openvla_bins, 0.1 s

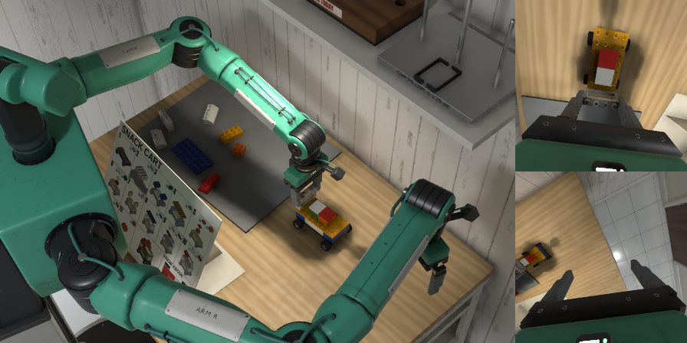R 317 188 1444, 6 63 78, 42 69 -59, 110. L 125 56 1846, 6 63 78, -72 56 -40, 63. Base. Camera 1580, -6 -63 -78

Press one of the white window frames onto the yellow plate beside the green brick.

128 128 128 128 128 128 255 129 128 129 128 128 128 123 128 128 128
